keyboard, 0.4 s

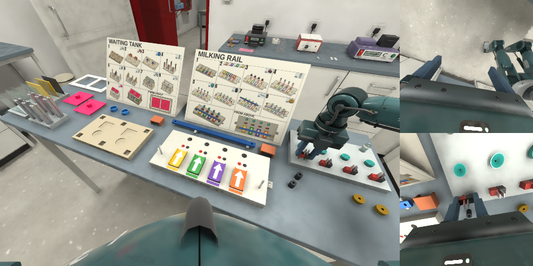R 357 424 320, 0 100 0, 93 0 -37, 31. L -472 268 106, 0 100 0, 98 0 -19, 110. Base. Head 0 45. Camera 473, 0 71 70, 100 0 0

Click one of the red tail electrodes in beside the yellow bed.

R> r10 s1 x10
